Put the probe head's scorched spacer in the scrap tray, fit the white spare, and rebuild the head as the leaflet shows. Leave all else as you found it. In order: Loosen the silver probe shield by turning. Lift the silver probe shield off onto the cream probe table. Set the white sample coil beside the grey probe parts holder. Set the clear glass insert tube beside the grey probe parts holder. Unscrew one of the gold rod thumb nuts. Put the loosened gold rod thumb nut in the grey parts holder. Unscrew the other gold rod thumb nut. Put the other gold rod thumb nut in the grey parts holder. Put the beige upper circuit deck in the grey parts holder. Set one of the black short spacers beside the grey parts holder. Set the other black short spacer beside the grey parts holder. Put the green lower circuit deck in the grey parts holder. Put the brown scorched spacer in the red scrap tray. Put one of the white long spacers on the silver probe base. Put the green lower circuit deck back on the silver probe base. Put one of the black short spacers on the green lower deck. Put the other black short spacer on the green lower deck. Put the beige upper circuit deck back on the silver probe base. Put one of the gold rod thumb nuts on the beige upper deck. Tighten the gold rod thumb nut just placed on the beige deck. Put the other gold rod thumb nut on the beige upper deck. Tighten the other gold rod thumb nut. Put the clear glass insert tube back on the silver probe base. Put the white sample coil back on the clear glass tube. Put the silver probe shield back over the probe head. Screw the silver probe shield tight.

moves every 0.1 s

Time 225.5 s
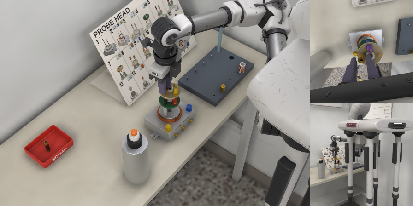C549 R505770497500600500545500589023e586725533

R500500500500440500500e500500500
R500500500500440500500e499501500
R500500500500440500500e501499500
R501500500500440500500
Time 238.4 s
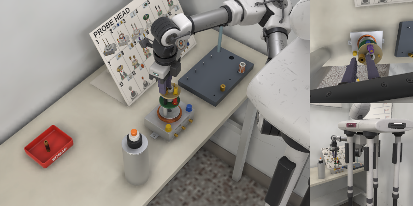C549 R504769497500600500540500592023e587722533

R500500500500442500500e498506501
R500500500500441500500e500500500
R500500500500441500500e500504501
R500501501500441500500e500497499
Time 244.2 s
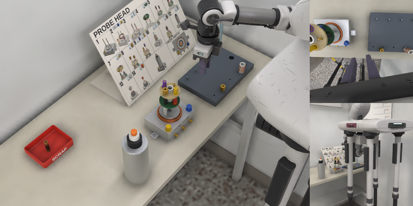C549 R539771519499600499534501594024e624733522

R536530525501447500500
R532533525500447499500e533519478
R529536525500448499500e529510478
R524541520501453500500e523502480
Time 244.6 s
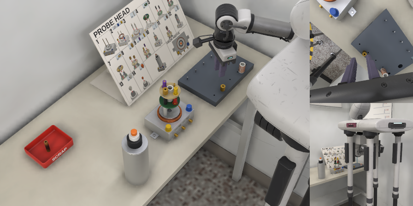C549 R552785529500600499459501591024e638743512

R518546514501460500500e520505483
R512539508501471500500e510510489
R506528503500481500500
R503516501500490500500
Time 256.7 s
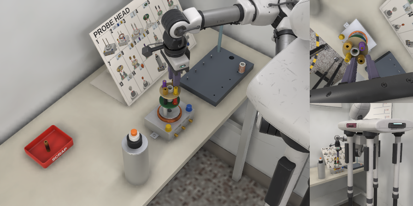C549 R512770506500600500451500587023e597725531

R500500499500440500500e502497500
R500500500500440500500
R500500500500440500500e501499500
R500500500500440500500e502499500
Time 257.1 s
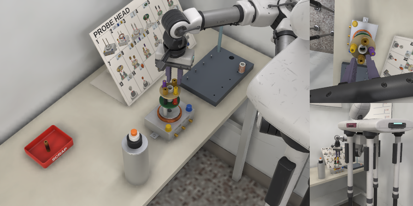C549 R512770506500600500404500528023e597725531

R500500500500439500500e500500500
R500500500500439500500e501499500
R499500501500440500500
R499501501500440500500e500504501
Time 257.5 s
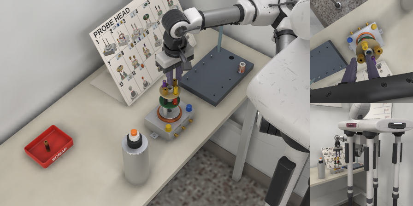C549 R512770506500600500418500443023e597725531

R499503501500440500500e500497499
R500504501500440500500
R500503500500444500488
R500502500500463500500
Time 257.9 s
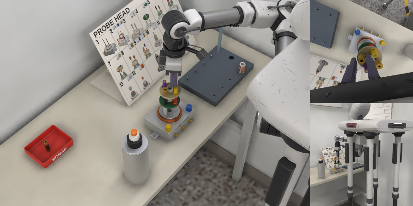C549 R511771506500600500501500400023e597728532

R500501500500484500500
hold
hold
hold
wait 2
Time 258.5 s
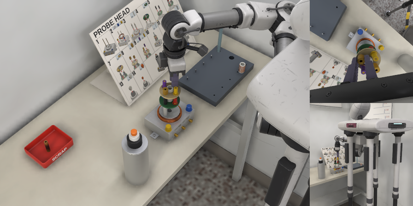C549 R511771506500600500515500401017e596730532

R500500501500525500500
R500501501500550500500
R500501501500560499500
R501500500500561499500
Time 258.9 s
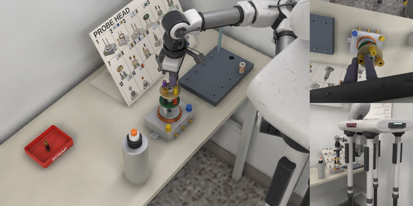C549 R511771506500600500460500408017e597725531

R500500499500561500500
R500501499500561500500e503477494
R500500499500561500500
R499500499500560500500
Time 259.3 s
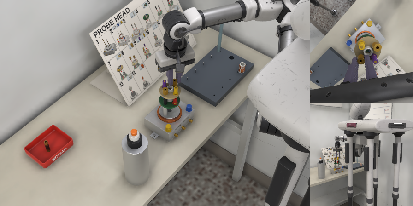C549 R512771506500600500403500475017e599716529

R499500498500560500500
R499500498500560500500e500482494
R498500498500560500500e498493498
R498500498500561500500e499498500
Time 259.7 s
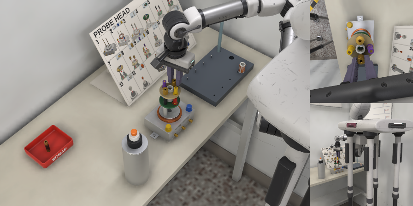C549 R512771506501600500419500559017e600709527

R498500499500561501500e499503501
R498500499500560501500e500501500
R497500499500560501500e500503501
R497500500500560501500
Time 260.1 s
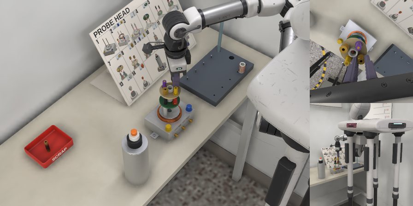C549 R512771506501600500484500599017e600710527

R497500500500560501500e499500500
R497500500501561501500e499500500
R497500501501561501500e499505502
R497500501501561501500e499500500
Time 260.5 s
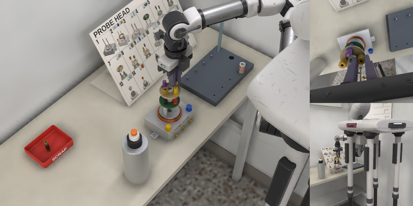C549 R512771505501600499575500566017e600709527

R497501501501560500500e498503502
R498501502501560500500e500498500
R498501502501561500500e500501501
R499501502501561500500e501497499
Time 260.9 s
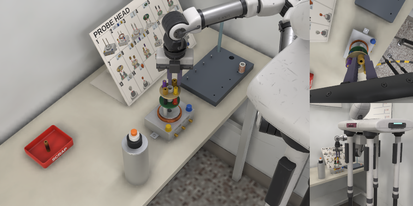C549 R512771505500600500599499483017e599709527

R499501502501560500500
R499501502501556500514
R500501502500536500506e501488495
R500500502500514500500
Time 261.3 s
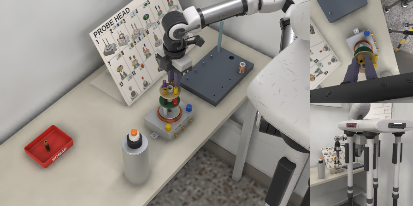C549 R512771506500600499561499421017e599704525

hold
hold
hold
R500500500500495500500
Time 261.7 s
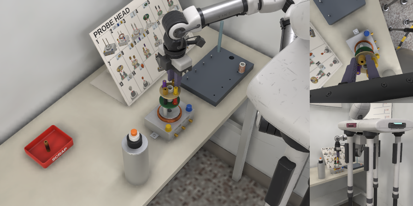C549 R512771506500600500559500419023e600703525

R500497500500475500500
R500495500500453500500
R500496500500442500500
R500499500500440500500e498525509
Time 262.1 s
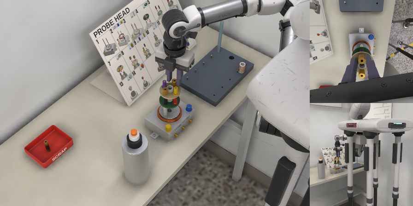C549 R512770506500600500594500465023e600709527

R500499500500440500500
R500500500500440500500
R500500500500440500500
R500500500500440500500
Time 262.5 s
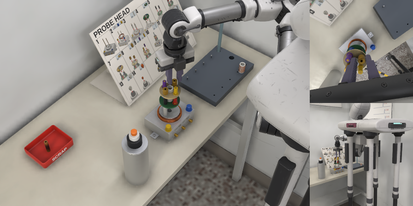C549 R512770506500600500592500540023e598719530

R500500500500440500500e495521505
R500500500500440500500
R500500500500440500500e499505501
R499500500500440500500e499499500
